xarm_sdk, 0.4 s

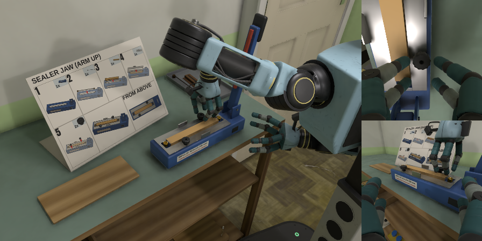R 206 196 92, 56 83 -2, 83 -56 1, 112, tips 19 -66 131, 19 66 131, -19 66 131, -19 -66 131. L 365 290 84, 0 0 -100, 98 22 0, 32, tips 19 24 131, 19 -24 131, -19 -24 131, -19 24 131. Base. Camera -430 750 757, 71 -33 -62, -39 -92 4
right.set_servo_cartesian([205.6, 195.6, 92.5, 160.4, -89.1, 75.8])
right.set_gripper_position(850)
right.move_thumb(18.6, -65.9, 131.1)
right.move_index(18.6, 65.7, 131.2)
right.move_middle(-18.6, 65.7, 131.2)
right.move_ring(-18.6, -65.8, 131.2)
left.set_servo_cartesian([364.6, 290.0, 84.3, -179.9, -0.2, 102.7])
left.set_gripper_position(246)
left.move_thumb(18.8, 24.5, 131.4)
left.move_index(18.6, -24.1, 131.1)
left.move_middle(-18.6, -24.1, 131.0)
left.move_ring(-18.6, 23.7, 130.8)
base.move(0.0, 0.0, 0.0)

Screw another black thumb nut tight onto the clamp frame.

right.set_servo_cartesian([205.6, 195.7, 92.5, 153.5, -89.1, 82.7])
right.move_thumb(18.6, -65.8, 131.2)
right.move_ring(-18.6, -65.7, 131.2)
left.set_servo_cartesian([376.8, 297.9, 84.5, -180.1, 0.1, 147.6])
left.set_gripper_position(252)
left.move_thumb(18.7, 24.4, 131.0)
left.move_index(18.6, -24.6, 131.3)
left.move_middle(-18.6, -24.1, 130.9)
left.move_ring(-18.6, 24.0, 130.8)
base.move(-0.1, 0.0, 0.0)
